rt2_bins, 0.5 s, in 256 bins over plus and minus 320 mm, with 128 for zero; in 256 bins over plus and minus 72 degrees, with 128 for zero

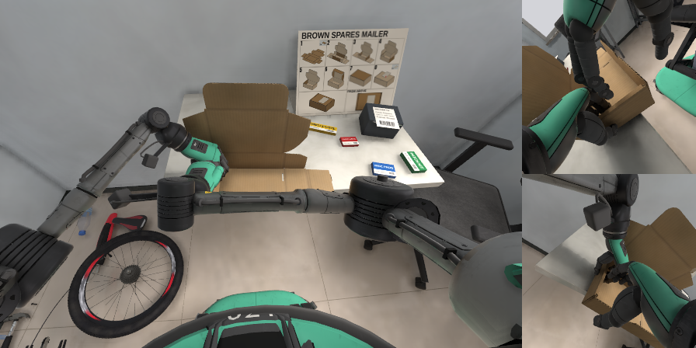R 396 107 101, 13 -1 -99, 99 -6 13, 80, tips 15 -1 124, 21 94 125, 4 94 125, -12 95 121, -28 96 107. L 487 107 37, 0 0 -100, 14 99 0, 18, tips 15 -32 123, 21 -65 125, 4 -65 125, -12 -63 121, -27 -62 110. Base. Head -5 48. Camera 119 -7 535, 59 -6 -80, -9 -100 1

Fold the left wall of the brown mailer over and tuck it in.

0 129 129 128 128 127 130 43 128 128 128 128 128 128 128 128 128 128 128 128 128 128 128 130 128 128 128 127 133 255 128 126 127 128 130 127 128 129 128 128 128 128 128 128 128 128 128 128 128 128
